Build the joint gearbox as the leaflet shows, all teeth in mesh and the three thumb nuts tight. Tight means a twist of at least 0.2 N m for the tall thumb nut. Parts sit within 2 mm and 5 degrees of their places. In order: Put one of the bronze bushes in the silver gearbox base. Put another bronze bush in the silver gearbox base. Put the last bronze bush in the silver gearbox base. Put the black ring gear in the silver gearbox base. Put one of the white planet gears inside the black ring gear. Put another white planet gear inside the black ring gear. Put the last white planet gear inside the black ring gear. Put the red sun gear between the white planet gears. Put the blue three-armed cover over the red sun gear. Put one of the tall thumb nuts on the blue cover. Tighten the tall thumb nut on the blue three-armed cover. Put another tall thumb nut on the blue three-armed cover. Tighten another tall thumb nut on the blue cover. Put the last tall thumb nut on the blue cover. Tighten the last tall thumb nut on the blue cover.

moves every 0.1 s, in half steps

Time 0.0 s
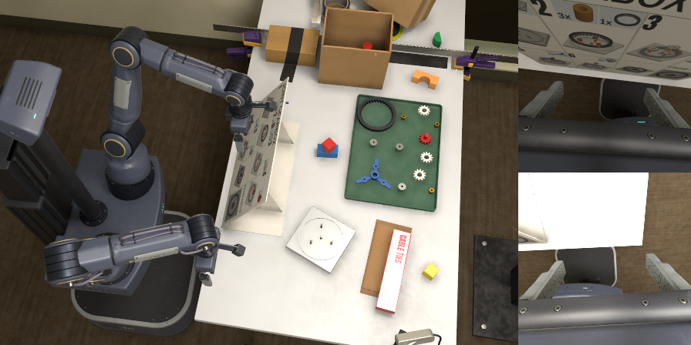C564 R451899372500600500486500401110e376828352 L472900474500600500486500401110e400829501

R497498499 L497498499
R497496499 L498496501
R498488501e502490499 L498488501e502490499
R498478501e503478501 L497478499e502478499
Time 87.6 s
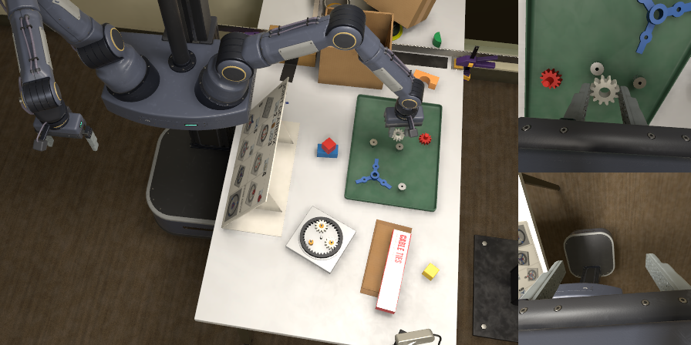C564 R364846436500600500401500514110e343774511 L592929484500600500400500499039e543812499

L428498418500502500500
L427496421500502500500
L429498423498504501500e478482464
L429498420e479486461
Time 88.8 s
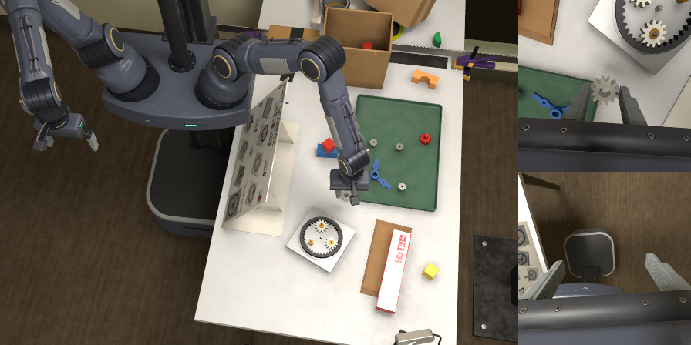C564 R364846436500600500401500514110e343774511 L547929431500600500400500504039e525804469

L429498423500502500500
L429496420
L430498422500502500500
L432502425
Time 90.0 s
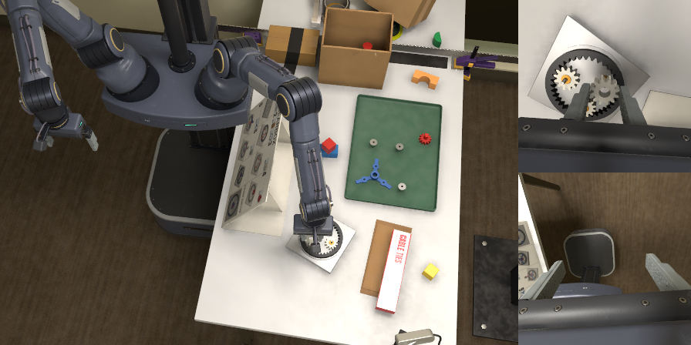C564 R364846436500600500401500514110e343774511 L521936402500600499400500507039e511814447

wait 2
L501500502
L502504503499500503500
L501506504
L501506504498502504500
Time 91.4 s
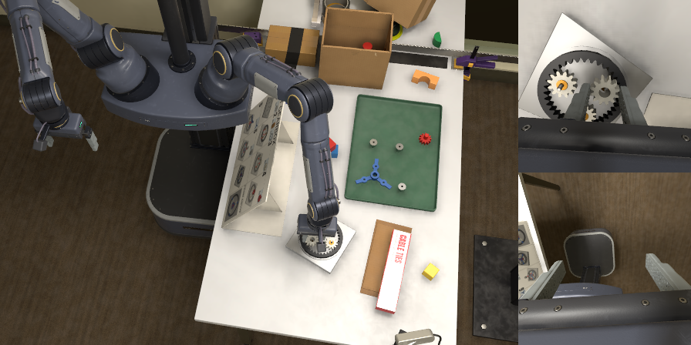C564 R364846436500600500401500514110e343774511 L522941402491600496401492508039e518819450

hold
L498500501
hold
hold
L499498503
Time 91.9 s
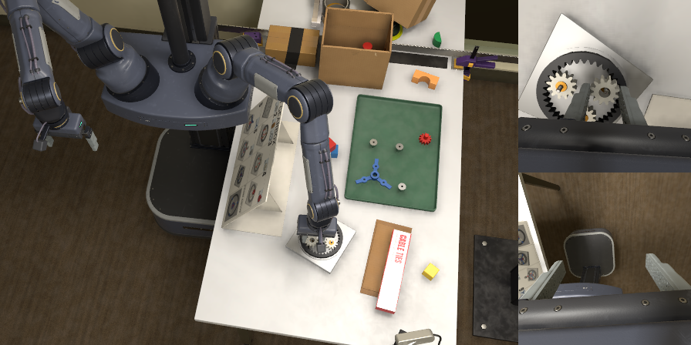C564 R364846436500600500401500514110e343774511 L522942402491600496401492508039e518819449

hold
hold
hold
L498500501501500497500
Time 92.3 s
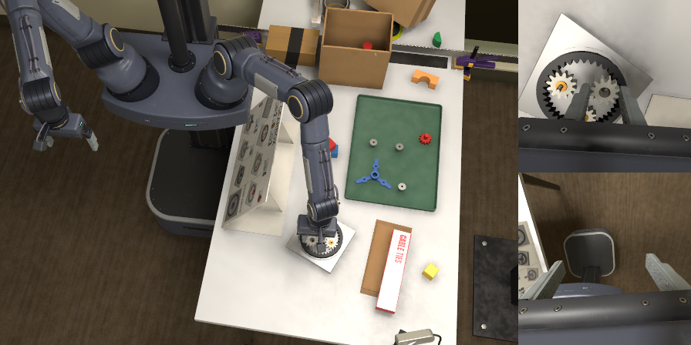C564 R364846436500600500401500514110e343774511 L522942402491600496401492508039e518819449

L497500499507500488500
L496500501508500483500
L497500502505500487500
hold
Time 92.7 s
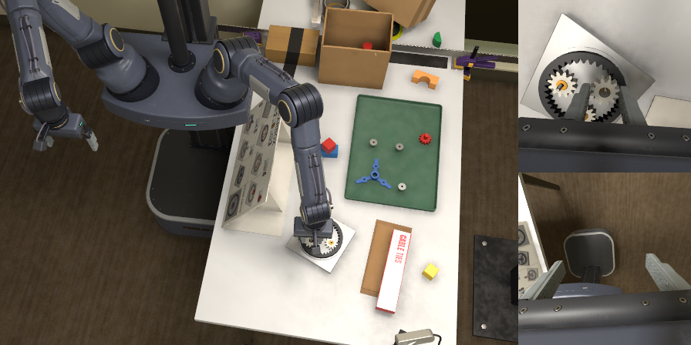C564 R364846436500600500401500514110e343774511 L521942402500600500400500507039e511818445

hold
L499502506
L498502504
L497500502
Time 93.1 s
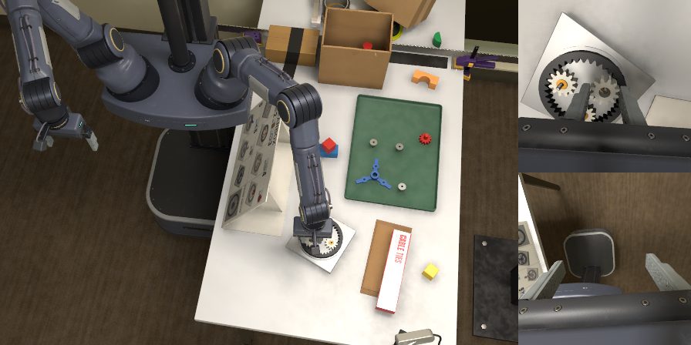C564 R364846436500600500401500514110e343774511 L521942402500600499400500507039e511818445

hold
L498500501
L500500500
hold
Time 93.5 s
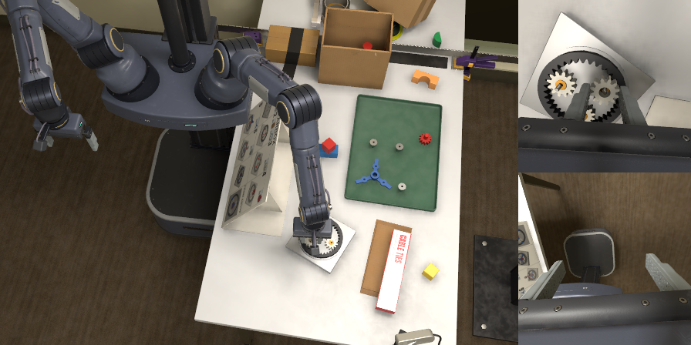C564 R364846436500600500401500514110e343774511 L521942402500600500400500507039e511818445

hold
L499500503
L499502503
L499502503
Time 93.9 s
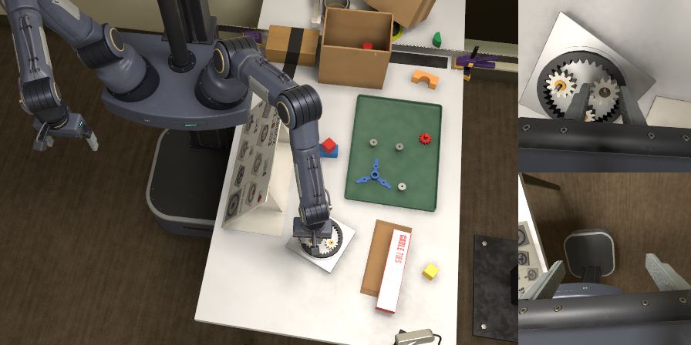C564 R364846436500600500401500514110e343774511 L521943402500600500400500507039e511819445

L500502500
L500504500
L498504501
L498504501500500500510
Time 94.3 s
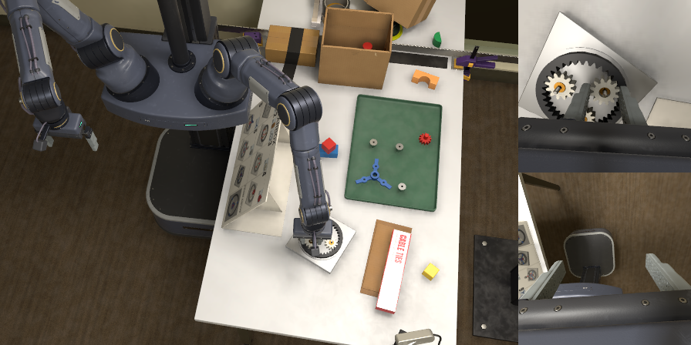C564 R364846436500600500401500514110e343774511 L521944402500600500400500507039e511820444

hold
hold
hold
hold
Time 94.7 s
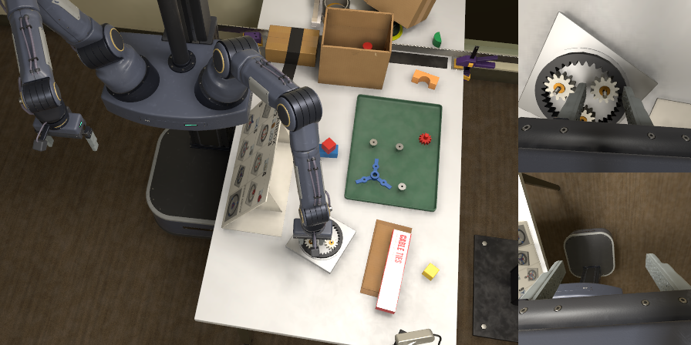C564 R364846436500600500401500514110e343774511 L521944402500600500400500507049e511820444

hold
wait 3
L499482503
L502464506500500500477
L517446518
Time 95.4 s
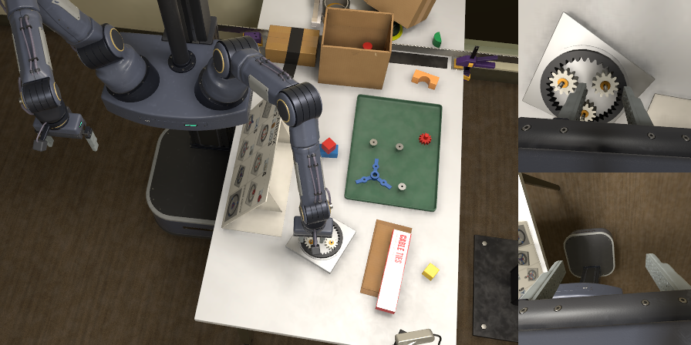C564 R364846436500600500401500514110e343774511 L522939403500600500400500508049e511817446

L534442533
L554458551
L569476567
L575490572
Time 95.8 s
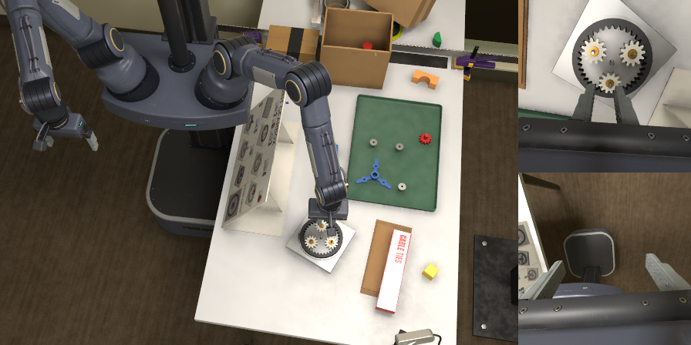C564 R364846436500600500401500514110e343774511 L534932414500600500400500507026e516809455

L578496573
L575500572
L578498573
L578498573
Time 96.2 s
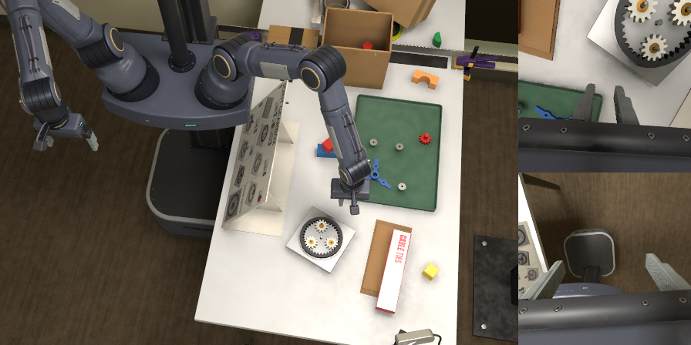C564 R364846436500600500401500514110e343774511 L551932429500600500400500507026e526808465

L575498572
L576500574
L574500571
L577498571
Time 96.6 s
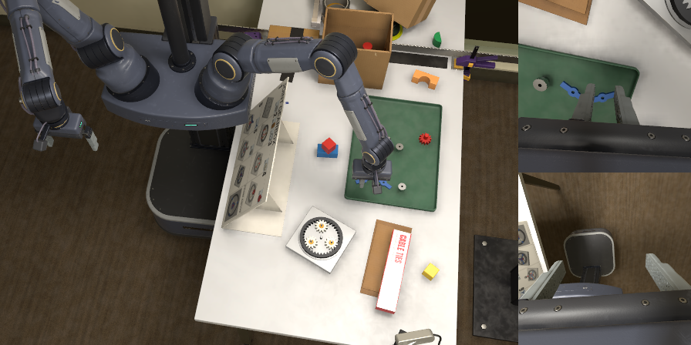C564 R364846436500600500401500514110e343774511 L568932445500600500400500507026e533810475

L575498572498500501500
L576498574
L575498572
L575498572
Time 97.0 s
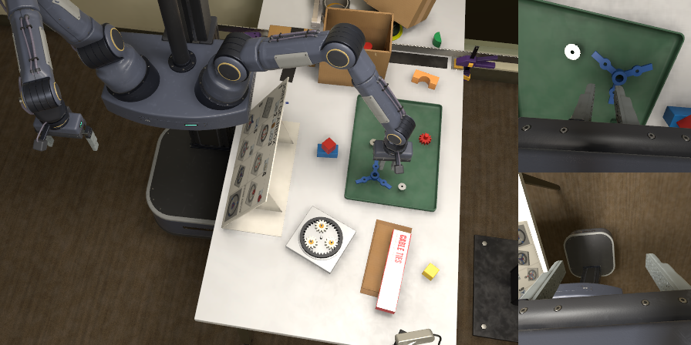C564 R364846436500600500401500514110e343774511 L585932460499600500400499508026e540813486

L576500574
L575500572
L575498572
L576498574
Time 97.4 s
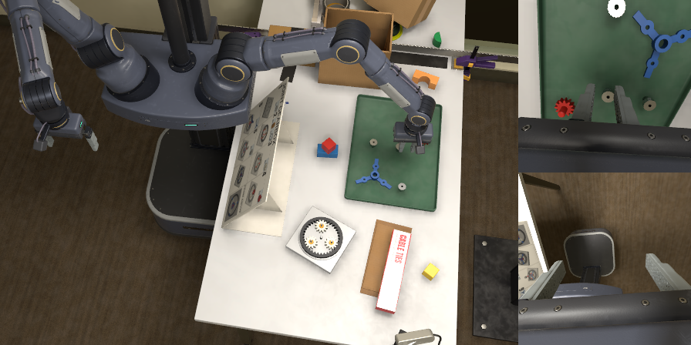C564 R364846436500600500401500514110e343774511 L602932476499600500400499508026e546820494

L575500572
L573506569
L567514563
L552526549
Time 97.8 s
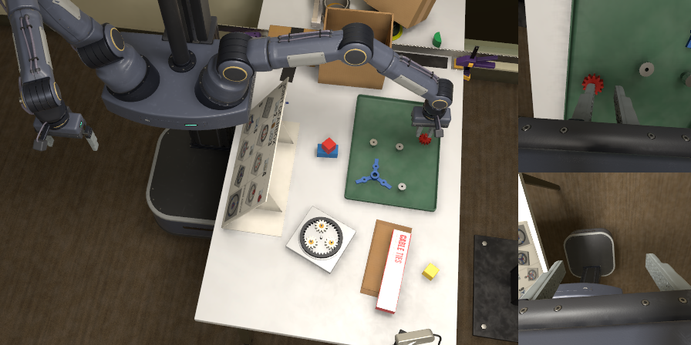C564 R364846436500600500401500514110e343774511 L617935489499600500400499508026e551832501

L536534536
L517530518
L507522510
L501512502
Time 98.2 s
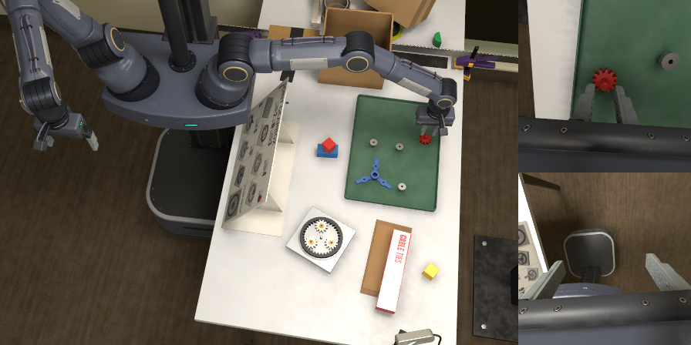C564 R364846436500600500401500514110e343774511 L621941493499600499400499507026e553843504

hold
hold
hold
L498506501
L498514501501500497500
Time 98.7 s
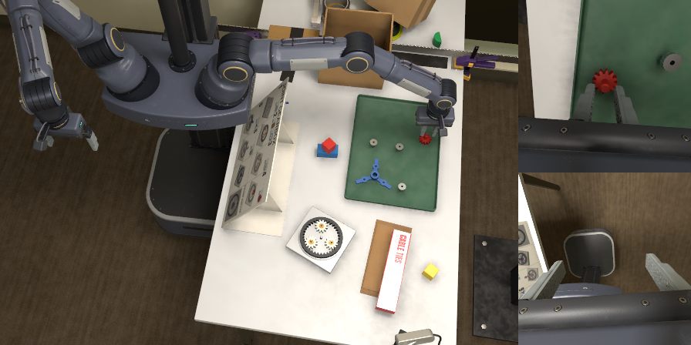C564 R364846436500600500401500514110e343774511 L621942493500600500400500507026e553844503

L497520499
L497520499
L498516501
L499508503500500500500
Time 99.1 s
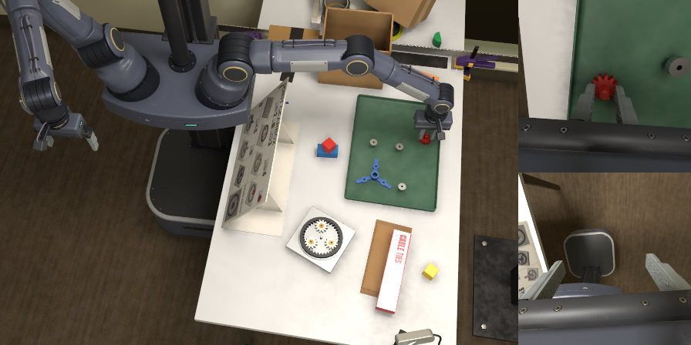C564 R364846436500600500401500514110e343774511 L620946492500600500400500508026e554847503

L499502503
hold
hold
L498498501500500500474
hold
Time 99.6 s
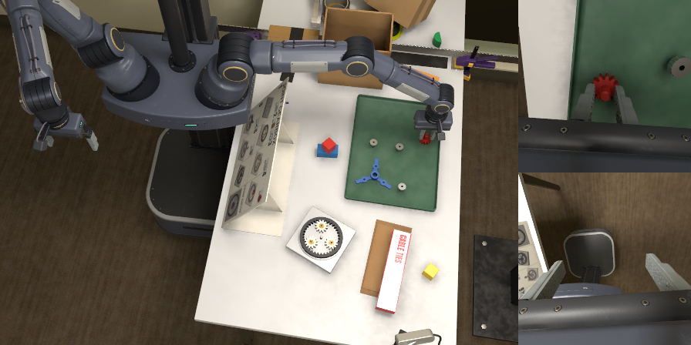C564 R364846436500600500401500514110e343774511 L621947493500600500400500508026e554848503

hold
hold
hold
hold
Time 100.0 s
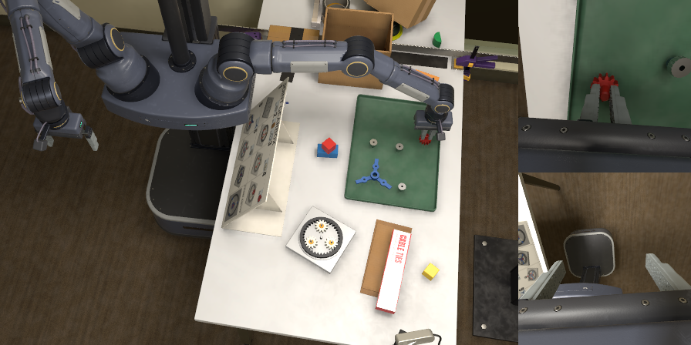C564 R364846436500600500401500514110e343774511 L621947493500600500400500508013e554848503

L498482501
L496460501
L489432495
L479416483
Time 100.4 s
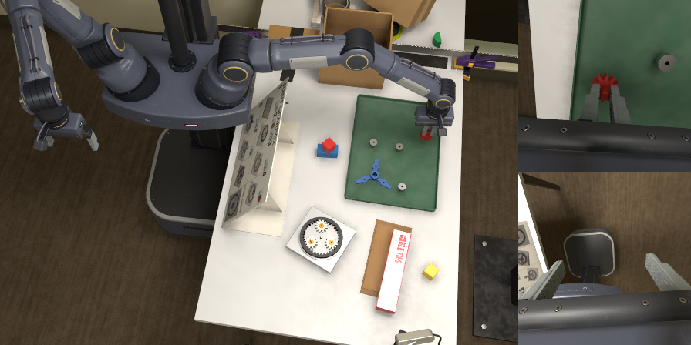C564 R364846436500600500401500514110e343774511 L619937492501600500400501508013e553840503

L458426463500498500500
L438444443
L424468431
L421486426499498503500
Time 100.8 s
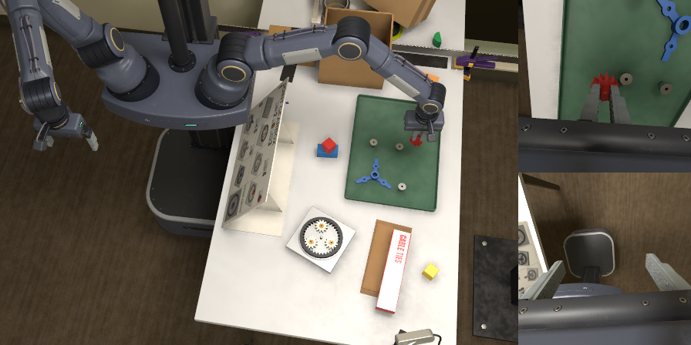C564 R364846436500600500401500514110e343774511 L606927479501600500400501506013e547821498

L419496427
L419498427
L419498427500498500500
L417496423
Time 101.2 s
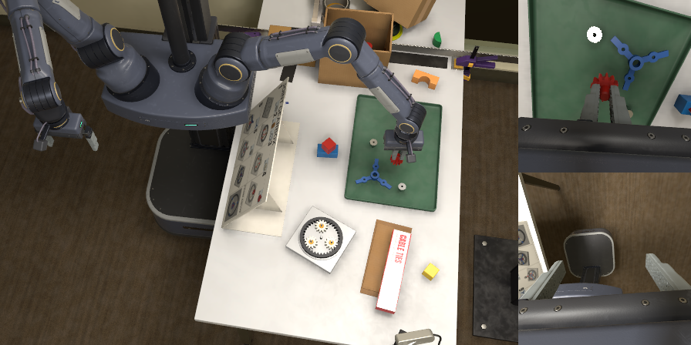C564 R364846436500600500401500514110e343774511 L589927462500600500400500505013e541813489

L420496428500498500500
L420498428
L418498425500498500500
L420498428
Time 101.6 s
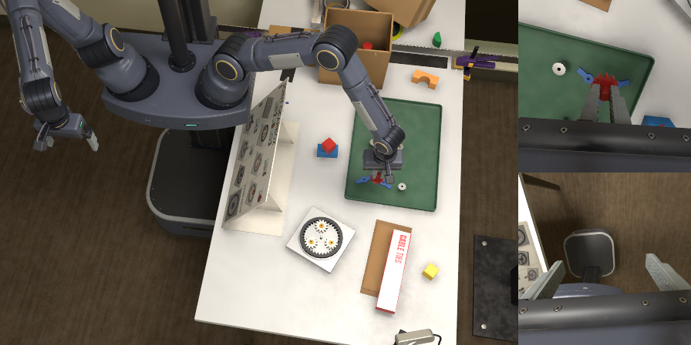C564 R364846436500600500401500514110e343774511 L572927446500600500400500503013e534808480

L418498425
L419496427498498501500
L420496428
L420498428e470498460
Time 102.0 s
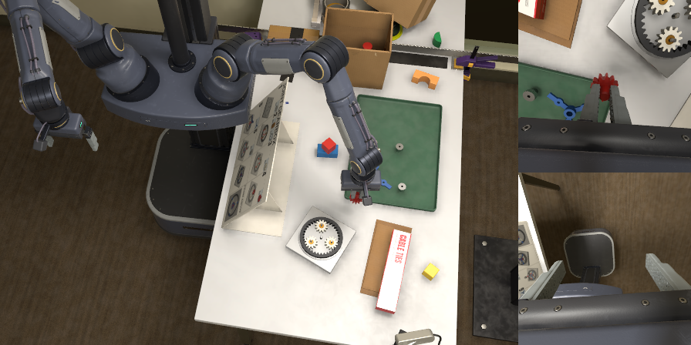C564 R364846436500600500401500514110e343774511 L554927430500600500400500502013e527806470

L419498427500498500500e468502456
L419498427
L420502428
L425508432500498500500
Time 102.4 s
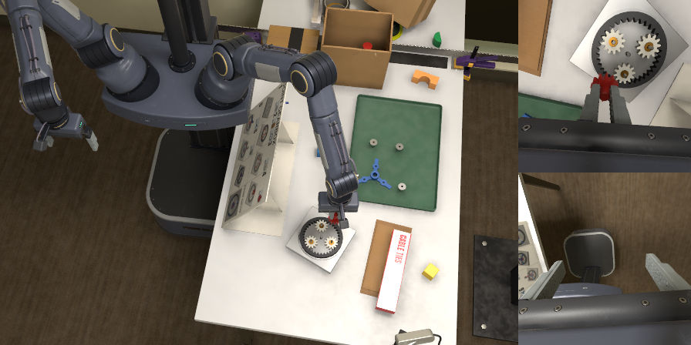C564 R364846436500600500401500514110e343774511 L537927414500600500400500501013e520807460

L441518445
L454526461
L475528478
L487524492
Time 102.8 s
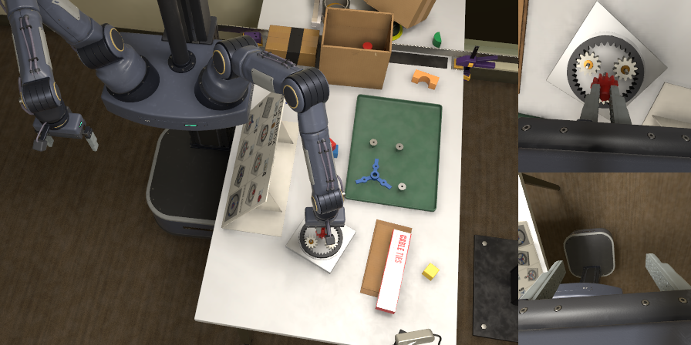C564 R364846436500600500401500514110e343774511 L529933406500600500400500500013e515811452

hold
L498502501
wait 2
L499500503
L499504503500498500500
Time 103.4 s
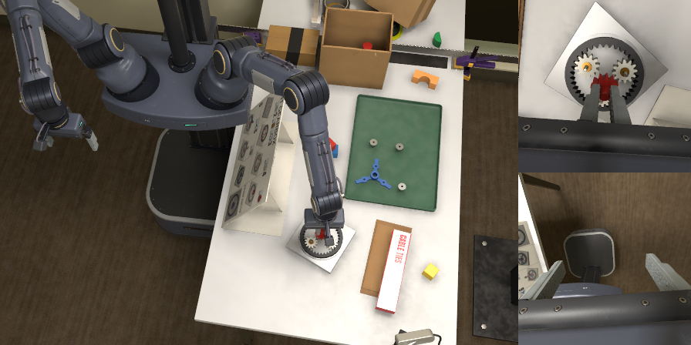C564 R364846436500600500401500514110e343774511 L529934406500600500400500501013e515813451

L501508502
L501510502
L499510503
L498510501
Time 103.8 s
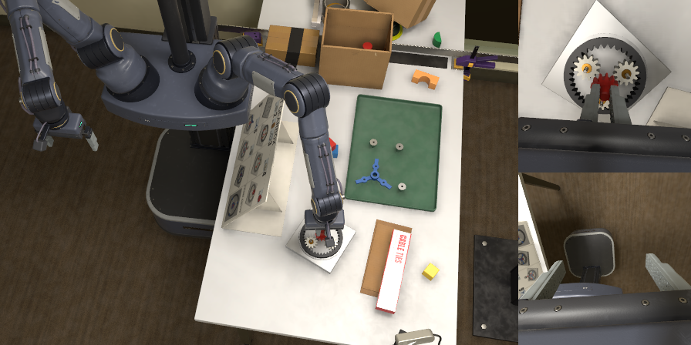C564 R364846436500600500401500514110e343774511 L529937406500600500400500500013e516815450

L498510501
L499510503
L499506503
L499504503
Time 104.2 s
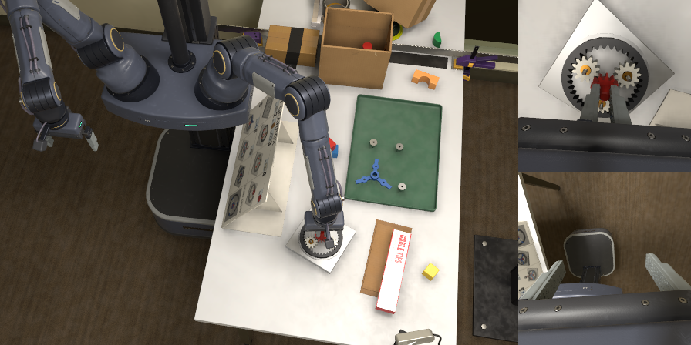C564 R364846436500600500401500514110e343774511 L529939406500600500400500500013e516816450

L498504501
hold
L498502501
L499504503
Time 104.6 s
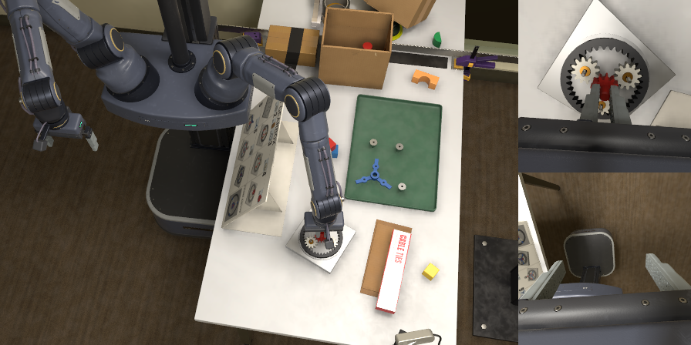C564 R364846436500600500401500514110e343774511 L529940406500600500400500500013e516817449

L499504503
L501502502
L498504501
L498508501
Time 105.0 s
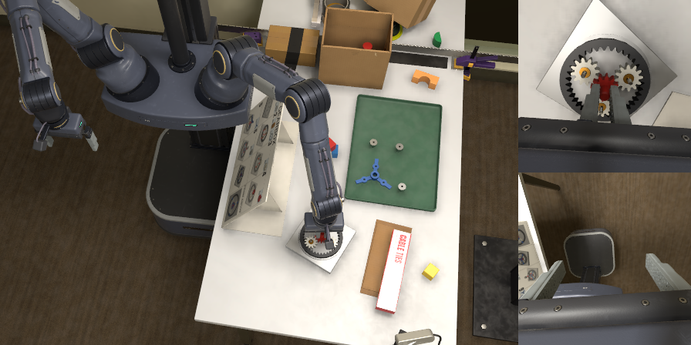C564 R364846436500600500401500514110e343774511 L529941406500600500400500500013e516818449

L498508501
L499504503
L499502503500498500510
hold
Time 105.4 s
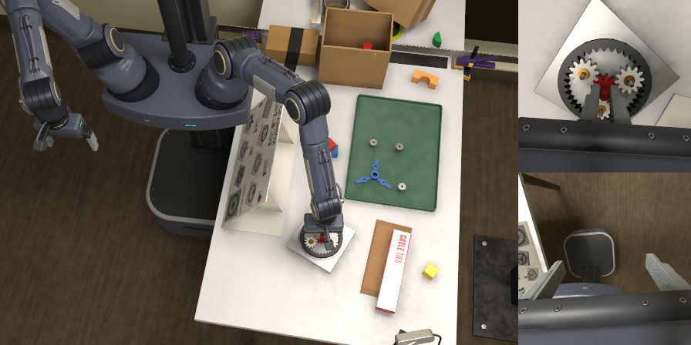C564 R364846436500600500401500514110e343774511 L529943406500600500400500499013e516819448

hold
hold
hold
hold
L499480503
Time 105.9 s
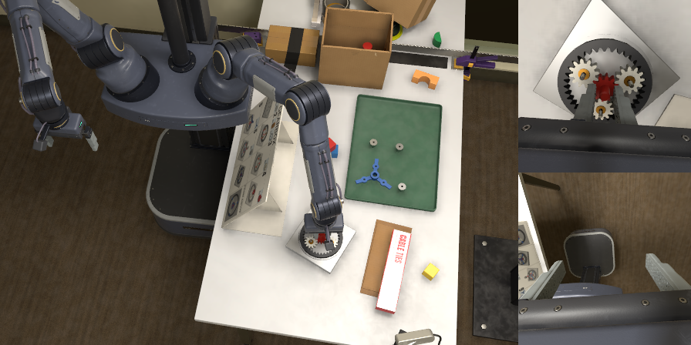C564 R364846436500600500401500514110e343774511 L529943406500600500400500499023e516819448

L502462506500500500517
L518448524
L536448546
L555462567
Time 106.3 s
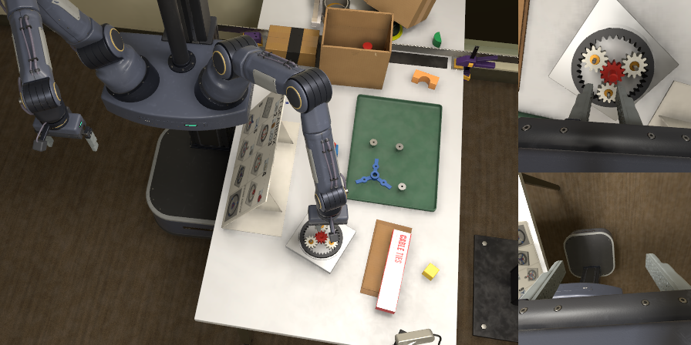C564 R364846436500600500401500514110e343774511 L533934411500600500400500499038e517811454

L565480579
L572494584
L573498586
L571500587
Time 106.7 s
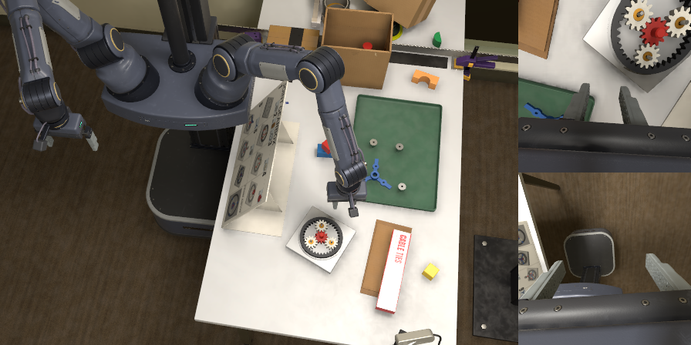C564 R364846436500600500401500514110e343774511 L548932428500600500400500499040e526808466

L569498584
L570498586499500498500
L569500584
L568508582
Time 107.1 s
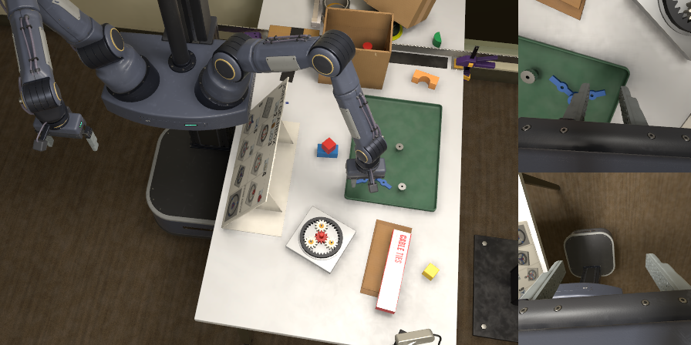C564 R364846436500600500401500514110e343774511 L563932446500600500400500499040e533808477

L563516576
L549528561
L531536539
L517536522500500500500
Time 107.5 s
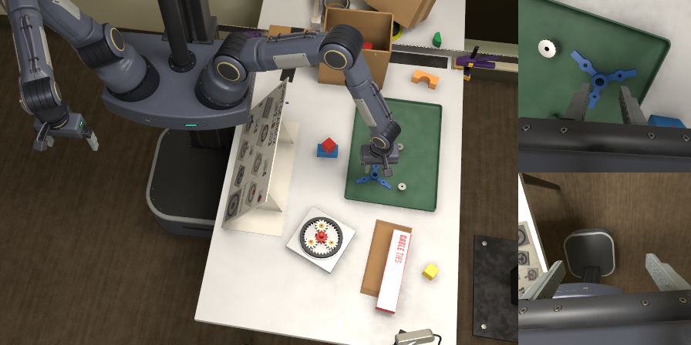C564 R364846436500600500401500514110e343774511 L574938459500600500400500499040e539813484

L507526510
L499512503
hold
hold
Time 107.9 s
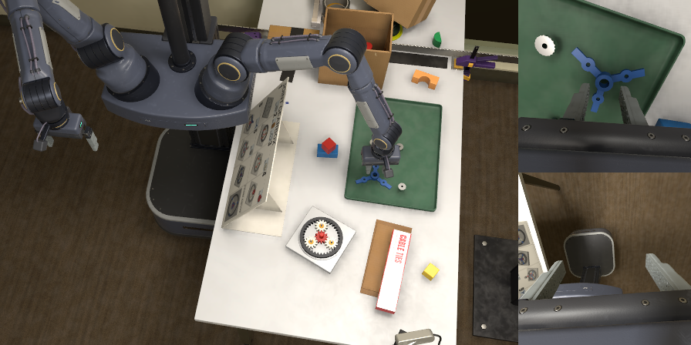C564 R364846436500600500401500514110e343774511 L575942460500600500400500499040e541817484

hold
L498508501
L500520500
L500528500
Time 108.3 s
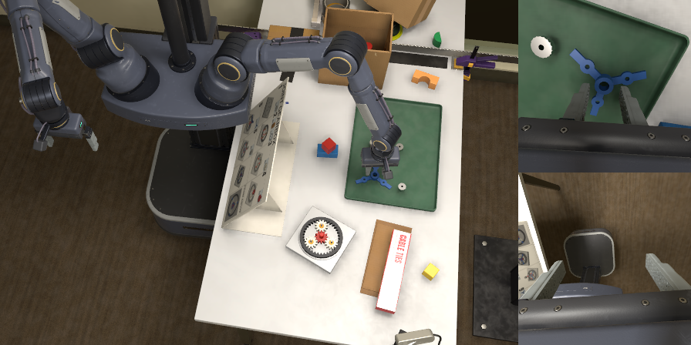C564 R364846436500600500401500514110e343774511 L576945460500600500400500499040e542818483

L501528502
L499520503
L499512503
L498504501
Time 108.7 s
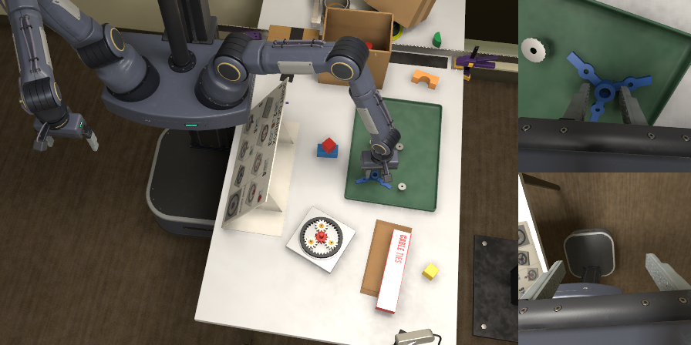C564 R364846436500600500401500514110e343774511 L576949460500600500400500499040e543822482

hold
hold
L499498503500500500460
hold
hold
